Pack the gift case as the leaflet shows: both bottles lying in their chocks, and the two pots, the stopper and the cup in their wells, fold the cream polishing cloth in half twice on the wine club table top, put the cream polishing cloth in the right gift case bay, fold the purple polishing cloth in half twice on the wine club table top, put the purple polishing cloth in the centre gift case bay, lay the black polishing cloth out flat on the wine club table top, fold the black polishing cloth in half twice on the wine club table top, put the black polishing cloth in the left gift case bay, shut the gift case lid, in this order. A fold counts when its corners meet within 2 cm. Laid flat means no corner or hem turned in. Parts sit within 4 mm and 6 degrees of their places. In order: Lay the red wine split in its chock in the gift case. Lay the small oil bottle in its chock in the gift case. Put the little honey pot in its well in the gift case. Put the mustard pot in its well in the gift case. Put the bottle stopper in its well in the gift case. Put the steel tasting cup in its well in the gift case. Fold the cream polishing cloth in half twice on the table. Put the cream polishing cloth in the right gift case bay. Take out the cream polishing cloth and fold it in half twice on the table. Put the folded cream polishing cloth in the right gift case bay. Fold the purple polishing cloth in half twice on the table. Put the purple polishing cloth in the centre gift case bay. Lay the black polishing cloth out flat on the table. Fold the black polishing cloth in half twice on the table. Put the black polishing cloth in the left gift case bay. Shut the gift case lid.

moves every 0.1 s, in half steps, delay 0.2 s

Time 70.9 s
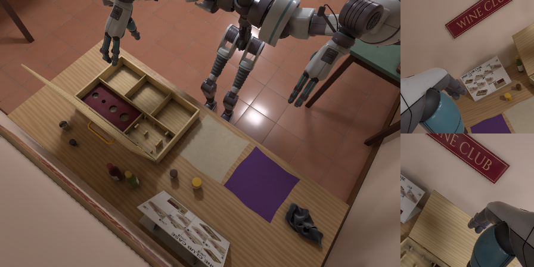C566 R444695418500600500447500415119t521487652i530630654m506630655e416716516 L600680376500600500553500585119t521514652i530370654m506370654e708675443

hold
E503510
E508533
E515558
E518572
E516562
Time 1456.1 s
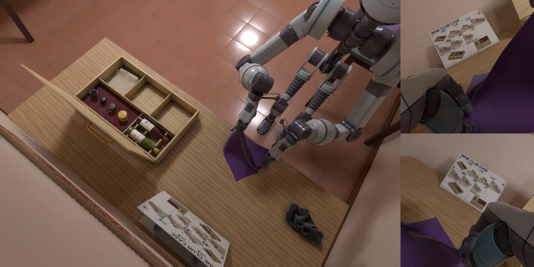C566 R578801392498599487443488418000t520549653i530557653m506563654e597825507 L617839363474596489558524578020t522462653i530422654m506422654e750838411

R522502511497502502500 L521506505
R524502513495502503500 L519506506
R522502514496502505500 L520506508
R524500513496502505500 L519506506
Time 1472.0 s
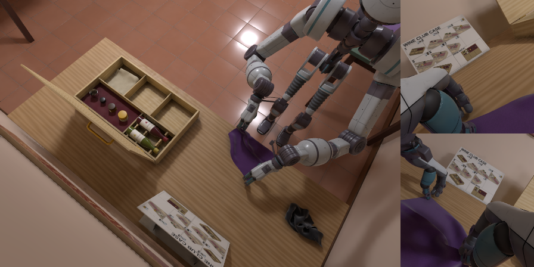C566 R585829404491597479441477423000t520549653i530557653m506563654e615835538 L591839335474596493576525560020t521462653i530422654m506422654e734819384

R480516482510500493500 L506506488499498498500
R478516479509498491500 L508506487t497503501
R478516479510498493500 L508506487500496500500
R478514479510500493500 L509506489500496500500
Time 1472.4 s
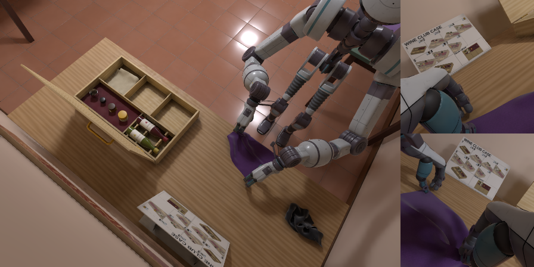C566 R582832401495599485440485422000t520549653i530557653m506563654e611834532 L592839334474596493575525561020t521462653i530422654m506422654e735819383

R481512479510500493500 L508506490500496500500
R479512480510500493500 L508506490t498503501
R479512480508500494500 L508508490499496498500
R484510484507500495500 L507508493
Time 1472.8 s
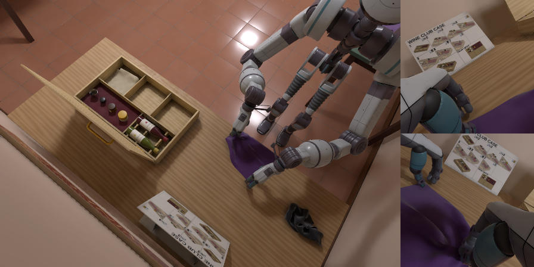C566 R578835397501600492440494420000t520549653i530557653m506563654e607832525 L594839332474596493574525563020t521462653i530422654m506422654e735819383

R489506488505498497500 L507508495
hold
R498502497
Lt496504500
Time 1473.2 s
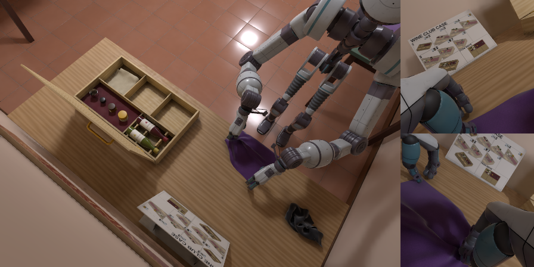C566 R575837394504600497440500420000t520549653i530557653m506563654e605831520 L595839330475596492573524564020t522462653i530422654m506422654e735819383

hold
hold
Lt496505501
hold
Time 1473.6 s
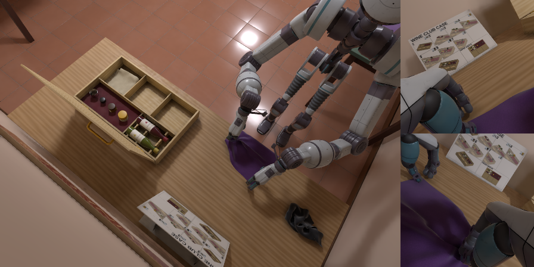C566 R574837394504600497441501420000t520549653i530557653m506563654e604831519 L595839330475596492573524564019t522462653i530422654m506422654e736819383

hold
hold
hold
hold
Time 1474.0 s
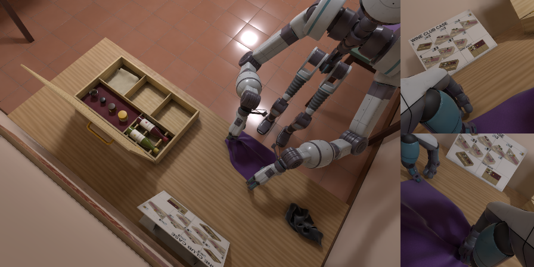C566 R574837394504600497441501420000t520549653i530557653m506563654e604831519 L595839330475596492573524564020t522462653i530422654m506422654e736819383

Lt496505501
hold
hold
hold
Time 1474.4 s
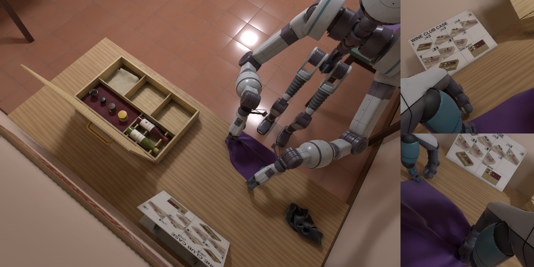C566 R574837394504600497441501420000t520549653i530557653m506563654e604831520 L595839330475596492573524564020t522462653i530422654m506422654e736819383

Lt495506500
hold
hold
hold
Lt497505501
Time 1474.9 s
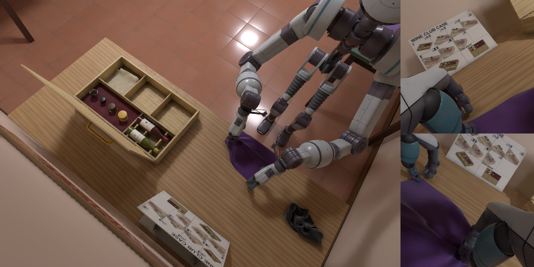C566 R574837394504600497441501420000t520549653i530557653m506563654e604831520 L595839330475596492573524564020t521462653i530422654m506422654e736819383

Rt503510497i500496498 L502506499500500500500
Rt502506498i500502500m500501500 L502502499t498505501
R499498498t502501500i500510503m500503501 L502496499i500499500m500499500
R499494498t501496501i500514502m500508501 L502490499
R500490500t502499501i500510502m500504501 L503484500t499505501i500498500m500498500
R500484500t501496500i500506499m500506500 L506478505t502499500
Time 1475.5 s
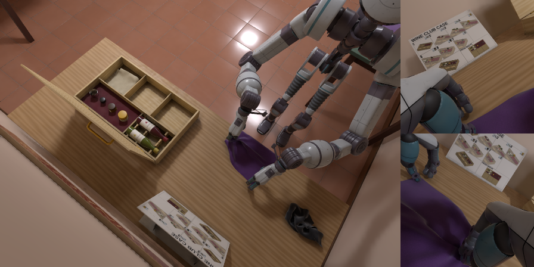C566 R574837394504600497441501420000t520549653i530558653m506564654e604831519 L595838330475596492573524564023t519465653i530422654m506422654e736819383

R501478502t501499500m500501500 L511472509t502499499i500497500m500497500
R501472502t500496500i500504500m500504500 L516468513e516494491
R502470503497500500500t500498500i500503500m500501500 L524468517498498501500i500498500m500498500e523498494
R505472507493500500500t500495500i500505500m500504500 L529470524498498504500t501503500i500497500m500497500
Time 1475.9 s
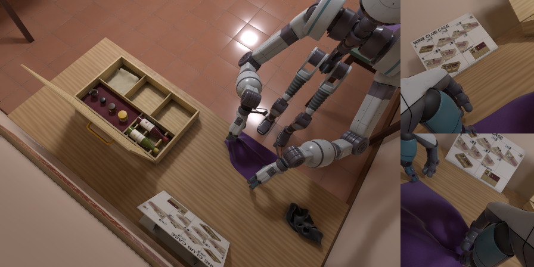C566 R574834394504600497440500420003t521546653i530569654m506571654e603830518 L596834331475596492573525564027t520467654i530420654m506420654e737818382

R509478513487500502500t500498500i500502500m500501500 L533478533499496508500i500497500m500497500
R511484519481498504500t500495500i500505500m500504500 L538480537496494512500t501505500i500495500m500495500
R513486522475498506500t500498500i500502500m500502500 L543484541495492513500t500502500i500498500m500498500
R514488524475498506500t500495500i500505500m500505500 L544488542495490513500t500505500i500495500m500495500
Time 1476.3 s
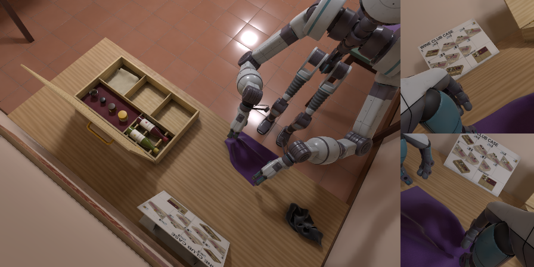C566 R575828395504600492441496420011t521542653i530573654m505574655e603830520 L602828336472595490571528565032t521468653i530416654m506416654e743820383

R516490523475498506500t500499500i500501500m500502500 L546488541495490513500t500502500i500498500m500498500
R513490522475498506500t500496500i500504500m500504500 L546490541495492513500t500505500i500495500m500495500
R513492522475498506500t500498500i500502500m500502500 L546490541495492513500t500502500i500498500m500499500e553528544
R513494522475498506500t500495500i500505500m500505500 L547492543496492515500t500505500i500495500m500496500e550528548
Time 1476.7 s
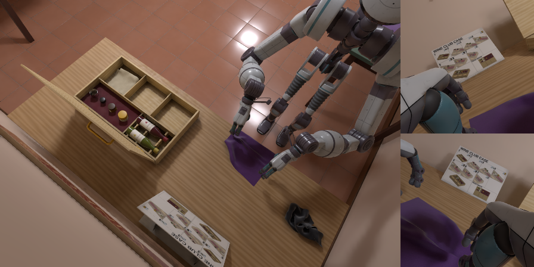C566 R578825399500597475442480421019t521538653i530577654m505578655e610833533 L611824344463592484563537568041t521472653i530412655m506411654e753827391

R514496524475498506500t500498500i500502500m500502500 L546494541496492515500t500502500i500498500m500498500e551528552
R516500526475498506500t501496500i500504500m500504500 L543500543493494515500t500505500i500496500m500495500e555526557
R517500527474496508500t501498500i500501500m500501500 L541502545489498515500t500502500i500499500m500498500e558522559
R519508528475496510500t500495500i500505500m500505500 L539510546487502516500t500505500i500496500m500495500
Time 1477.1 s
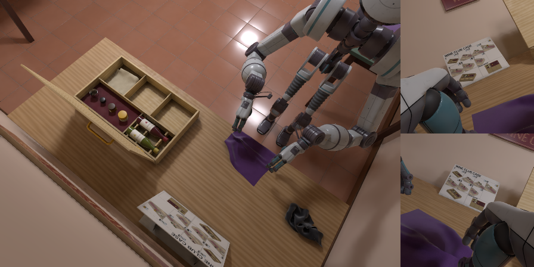C566 R581824403497591459445464425026t521535653i530581654m505581655e619836545 L620822352455587479555546570048t521476653i530407655m505408654e764833401

R519510528475496510500t500498500i500502500m500502500 L538514547487504516500t500502500i500498500m500499500
R521510527476496507500t500495500i500505500m500505500 L536514545487506516500t500505500i500495500m500496500
R519510528477496509500t500498500i500501500m500501500 L536514545487506519500t501502500i500498500m500499500
R519512528475496510500t500495500i500504500m500504500 L538516544487506519500t501505500i500496500m500495500
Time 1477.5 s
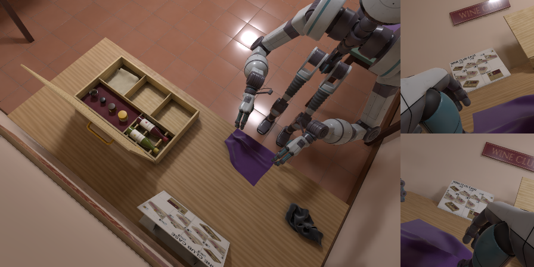C566 R584824408493582443449448431034t521531653i530585654m505585655e629836559 L628823361445579473549557566056t521480653i530404655m505404654e777837414

R519514528475494510500t500498500i500501500m500501500 L536516545487504519500t500501500i500499500m500498500
R519514528477494509500t500495500i500505500m500505500 L534516542485504518500t500504500i500496500m500495500
R517518527477496509500t500499500i500502500m500502500 L532520539485504518500t500501500i500498500m500499500e539508595
R517524525477496509500t500496500i500505500m500505500 L530526535487506516500t500505500i500495500m500496500e532506598
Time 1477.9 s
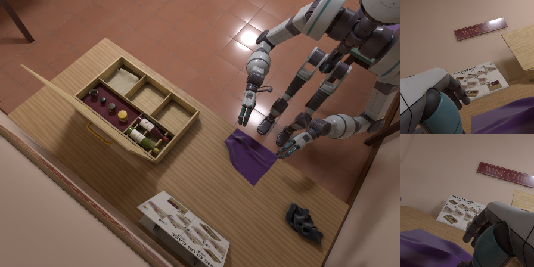C566 R588825413490571430456434439041t521527653i530588654m505588655e638833572 L635825370434568468543569558063t521484653i530401655m505400655e789840431

R516530523480496509500t500499500i500501500m500501500 L527534535489506515500t500502500i500499500m500499500e517506608
R516534523481496508500t500495500i500504500m500504500 L523536530488504514500t500505500i500496500m500496500
R515538521483496507500t500498500i500501500m500501500 L519540528489504512500t500501500i500499500m500499500
R514538517486496508500t500495500i500504500m500504500 L517540525489504512500t500504500i500495500m500495500
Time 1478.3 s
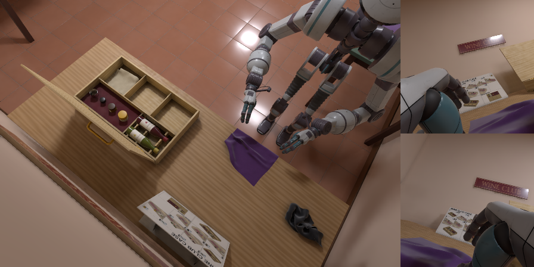C566 R592828418488558420462423449048t521524653i530592655m505593655e642829582 L641829378426557465537579550070t521487653i530397655m505397654e796841450

R511538512486496508500t500499500i500501500m500501500 L515540519489504512500t500501500i500499500m500499500
R508538504487496506500t501495500i500505500m501504500 L511538512491502509500t500505500i500496500m500495500
R500536497491498504500t501499500i500501500m501501500 L502538503495500506500t500502500i500499500m501499500
R495534489t500495500i500505500m500505500 L493536493497500502500t500504500i500496500m501496500
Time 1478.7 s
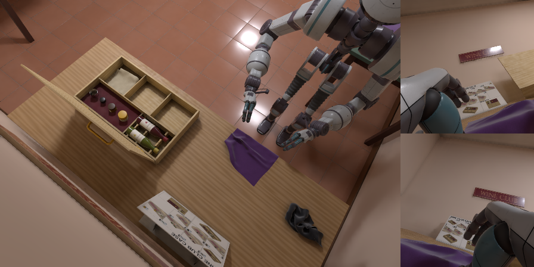C566 R595835421487548413468415458054t521521653i530595655m505595655e643826587 L645836383420547463531585542076t521490653i530393655m505393654e793842473

R492534486498500501500t500493500i500506500m500507500 L488536486497500502500
R490532482500500503500t500490500i500510500m500510500 L486532480
R490530482498500501500t500499500i500501500m500500499 L487530485498500501500t500502500
R491522487498500501500t500499500i500501500m500501500 L489520488i500499500m500499500
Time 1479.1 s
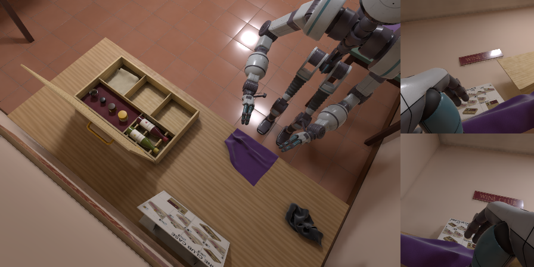C566 R594842420487544411470413461063t521516653i530600655m506600655e642827585 L644843382419543461529588538083t521493653i530390655m506390654e786843481

R494514492t500497500i500502500m500502500 L493514493
R498506497t500492500i500508500m500508500 L498506497
Rm500507500 L500502500
Rm500505500
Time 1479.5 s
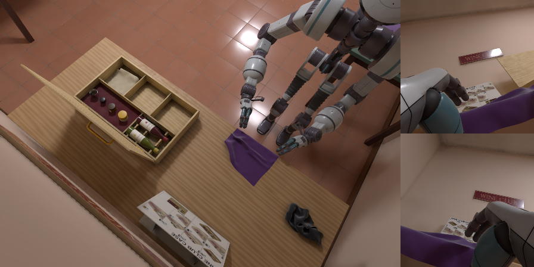C566 R592847417486543411471412462071t521512653i530604655m506604655e640829581 L642848379418543461528588538086t521495653i530389655m506389654e781844481

hold
R499500498t500498500i500502500m500502500 L499500498t500501500i500498500m500498500
R497502495t500498500 L497502495
R494502492 L494502492
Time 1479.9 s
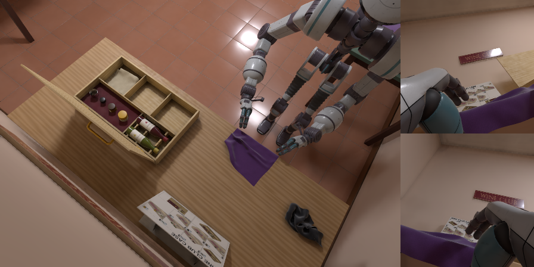C566 R592847417486543411471412462085t521505653i530611655m506611655e640829581 L642848379418543461528588538086t521495653i530389655m506389654e781844481

R491502491t500498500i500502500m500502500 L494502492t500502500i500499500m500499500
R491502491t500497500i500503500m500503500 L494502492t500503500i500498500m500498500
R491504491 L493502493498500501500
R491504491498500501500 L491502491
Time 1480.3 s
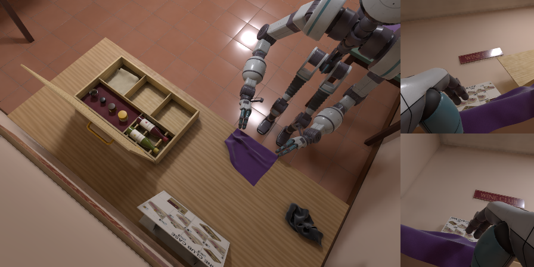C566 R591847415486543411471412462090t521503653i530613655m506613655e639830580 L641848378418543461528588538089t521497653i530387655m506387654e780845479

R491502491 L493502490
R491502491t500498500i500502500m500502500 L493502490t500502500i500498500m500498500
R493502490 L494502492t500503500i500497500m500497500
R491504491m500502500 L494502492
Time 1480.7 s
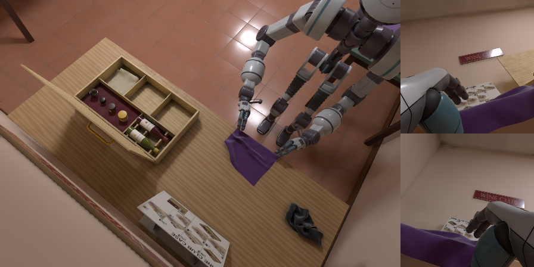C566 R589848414486542410472412463094t521501653i530615655m506615655e637830578 L639849376418542461528589537093t521499653i530386655m506385654e778845478

R491502491 L494502492
R491502491 L493502490
R493502490t500499500i500502500m500502500 L493502490t500501500i500499500m500499500
R493502490 L493502490
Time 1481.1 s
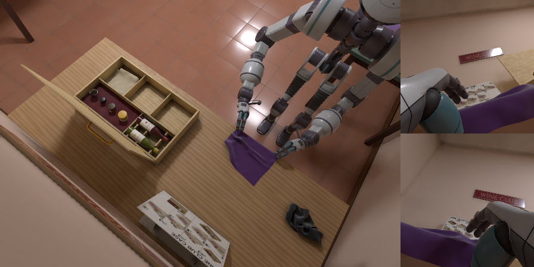C566 R587848412486542410472412463098t521499653i530617655m506617655e636831576 L638849374418542461528589537098t521502653i530383655m506383654e777846476

R493502490 L494500492
R491500491 L494500492
R491500491 L493500490
R491500491501500502500t500499500 L493502490i500499500m500499500
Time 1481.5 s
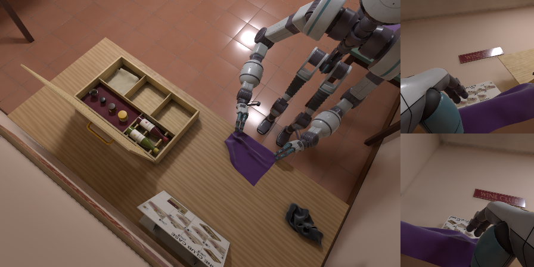C566 R586849410486542410472412463100t521498653i530618655m506619655e635831574 L637849372418542461528589537100t521502653i530382655m506382654e775846474

R493502490 L493500490
R493500490 L493500490
R493500490 L493498490
R492500489i500501500m500501500 L491500491t501501500
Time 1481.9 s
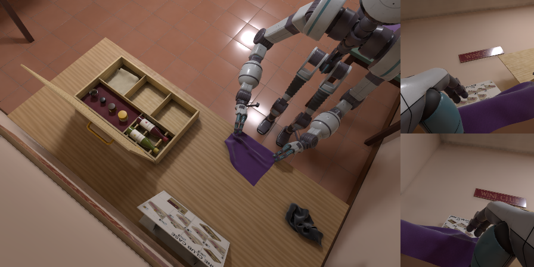C566 R584849408486542411472412462101t521497653i530618655m506619655e633832572 L635849370418542461528589537101t521503653i530381655m506381654e774847472

R493500490 L491500491
R493500490 L491500491
R494500492 L493500490
R494498492 L493500490
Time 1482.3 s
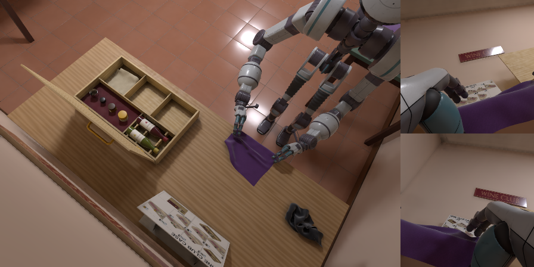C566 R583849406486542411472412462102t521497653i530619655m506619655e632832570 L634849368418542461528589537102t521503653i530381655m506381654e773847470

R494498492 L491498491m500499500
R493500490 L493498493
R493500490 L494498492
R493500490 L493500490t500499500m500501500
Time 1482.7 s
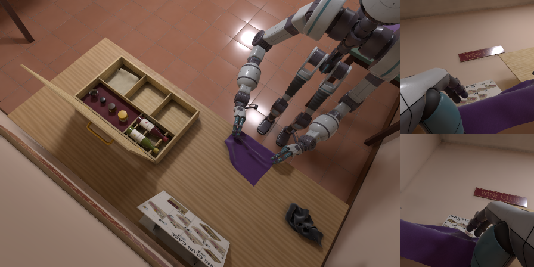C566 R582849404486542411472412462102t521497653i530619655m506619655e631833568 L632849366418542461528589537102t522503653i530381655m506381654e771847468

R494498492i500499500m500499500 L493498490
R494496492i499500500m500499500 L491496491
R497494495t501501500m500499500 L495494493t500498500
R499494498t501507501i500496501m500498500 L499494498t500494501i499503500m500502500
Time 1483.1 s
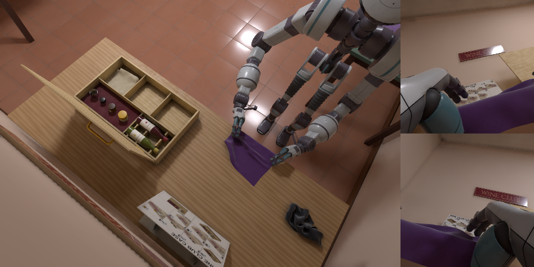C566 R580849402486542411472412462102t521497653i530619655m506619655e629833566 L631849364418542461528589537101t522503653i530381655m506381654e770848466

R502494503t500502500i500498500 L504494502t500498500i499501500
R507492507t500502500i500499500m500499500 L505494507t500498500m500501500
R509494509t500510501i500495501m500496500 L507496510t500491501i500505501m500503500
R507496510t500501500i500500499m500498500 L507496510t500499500i500502500m500502500
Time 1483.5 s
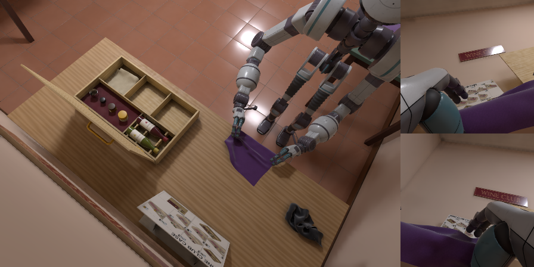C566 R580847402486543411472412462096t522500654i530617655m506617655e629833566 L631848364418542461528589537096t522499654i530383655m506383654e770848465

R507498510t500501500i500497500m500497500 L507496510t500499500i501500500m500501500
R507500510t500507500i500496500m500497500 L507496510t500492500i500504500m500503500
R507500510t500497499i500501500m500499500 L507498510t500500499i500500499
R507498510t500498500i500501500 L509498509i500503500
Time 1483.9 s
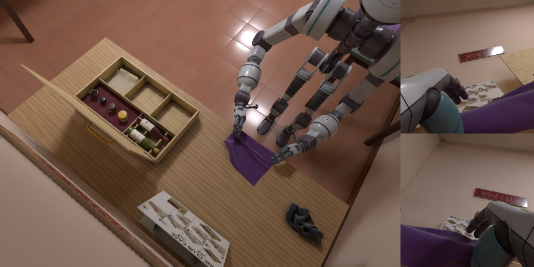C566 R582847404486543411472412462091t521503654i530615655m506615655e630833568 L632847366418542461528589537092t522496654i530384655m506385654e772847466

R507496510t500507500i500494500m500496500 L507498510t499504499i500498499
R506496508t500501500i500500499m500498500 L507498510i500503500m500502500e505498514
R506498508i500498500m500498500 L507496510t500496500i500502500m500501500e504498512
R507498507t500502500i500498500m500497500 L509496509t500498500e507498510
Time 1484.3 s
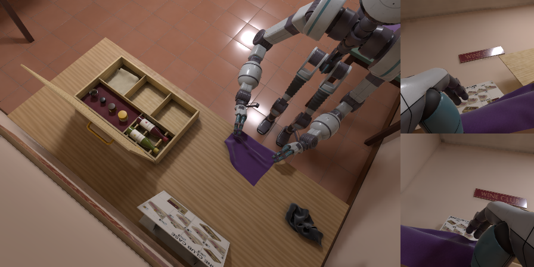C566 R583846406486542411472412462084t521507654i530611655m506612655e632832570 L633846368418542461528589537088t521495653i530386655m506387654e774847468

R509498509t500498500i500499500m500499500 L509496509i500503500m500503500e509498509
R509496509i500501500 L507498510i500502500m500502500e507498507
R507496510t500507500i500496500m500497500 L506496508t500498500i500501500e507498507
R506496508t500501500i500498500m500497500 L506496508i500503500m500503500e506498508
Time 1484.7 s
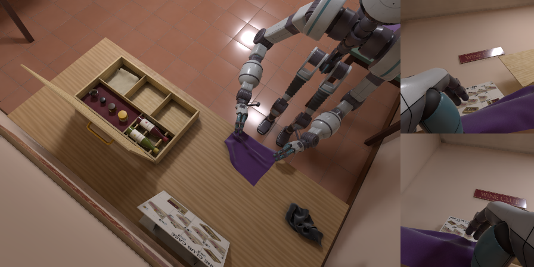C566 R585846408486543411472412462082t521508654i530610655m506609655e633832572 L635846370418542461528589537083t521493653i530390655m506390654e775847470

R507496510t500502500i500496500 L506496508t500494500m500502500e506498508
R507496510t500504500i500497500m500497500 L506498508t500497500i500502500e506498508
R505496511t500500499i500499500 L507498510t500497500i500504500m500504500e506498508
R504494509t500502500i500496500m500497500 L507498510t500493500i500505500m500503500e509498509
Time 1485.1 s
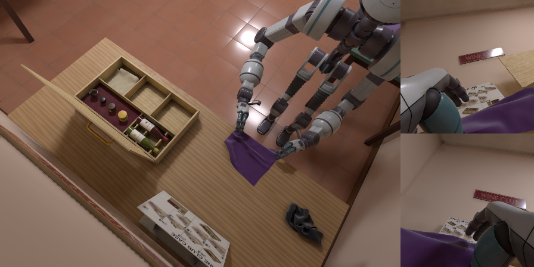C566 R586845409486543411472412462077t521509654i530607655m506607655e634831574 L636845372418542461528589537077t521490653i530393655m506392654e776846472

R506494508t500502500i500496500m500496500 L507496510t500499500i500501500m500501500e507498507
R506494508 L506494508t500498500i500502500m500502500e507498507
R506496508t500503500i500496500m500495500 L506494508t500497500i500504500m500505500e506498505
R506496508t500503500i500496500 L506494508e508498504
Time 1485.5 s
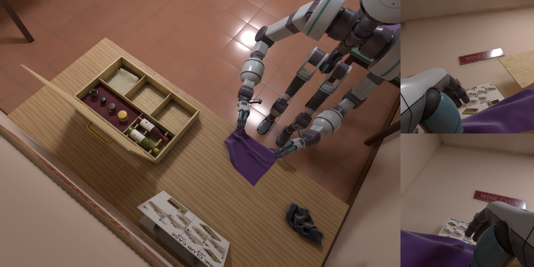C566 R587844411486542411472412462070t521512654i530603655m506603655e635831576 L638844374418542461528589537070t522485653i530396655m506395655e778846473

R506494508t500503500i500495500m500495500 L507494507t500496500i500505500m499505500e508498504
R506492508t500503500i500495500m500496500 L507492507t500496500i500505500m499505500e508498504
R506492508t500504500i500495500m500495500 L507492507i500505500m500505500e508498504
R506494508i500495500m500496500 L506492508t500497500i500505500m500505500e508498504
